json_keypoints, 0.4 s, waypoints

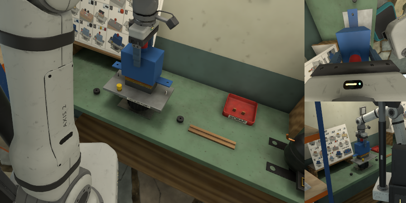R 253 411 225, 0 0 -100, -49 -87 0, 74. Base. Camera 206 -188 648, 11 68 -72, 99 -8 8
{"arm": {"points": [253.0, 411.6, 344.7, 276.3, 452.3, 224.7, 230.4, 370.5, 224.7]}, "base": [0.0, 0.0, 0.000]}

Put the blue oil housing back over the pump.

{"arm": {"points": [253.2, 411.1, 323.0, 274.0, 447.5, 203.0, 232.9, 374.4, 203.0]}, "base": [0.1, 0.1, 0.000]}
